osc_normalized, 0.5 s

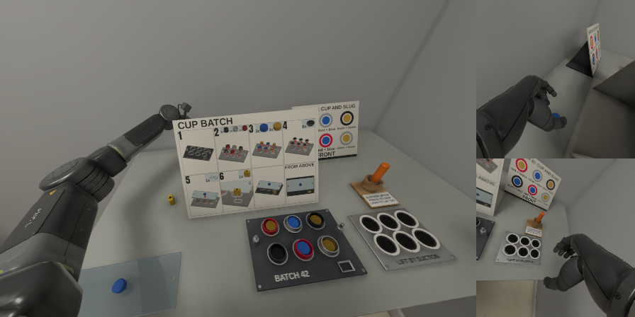R 371 -381 222, 0 0 -100, 100 0 0, 60, tips 15 9 124, 21 85 126, 4 85 125, -12 85 122, -27 83 111. L 636 257 89, -20 -66 -73, -95 30 -1, 34, tips 15 -13 125, 15 -80 126, 6 -44 74, -10 -41 66, -22 -39 59. Base. Camera 155 26 463, 72 25 -65, 29 -96 -5

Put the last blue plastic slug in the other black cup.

[0.000, 0.000, 0.000, 0.000, 0.000, 0.000, -0.26, 0.000, 0.000, 0.000, 0.000, 0.000, 0.000, 0.000, 0.000, 0.000, 0.000, 0.000, 0.000, 0.000, 0.000, 0.000, 0.001, 0.000, -0.202, -0.032, 0.021, 0.024, 0.30, 0.000, 0.000, 0.000, 0.000, 0.000, 0.000, 0.000, 0.000, 0.000, 0.000, 0.000, 0.000, 0.000, 0.000, 0.000, 0.000, 0.000, 0.000]
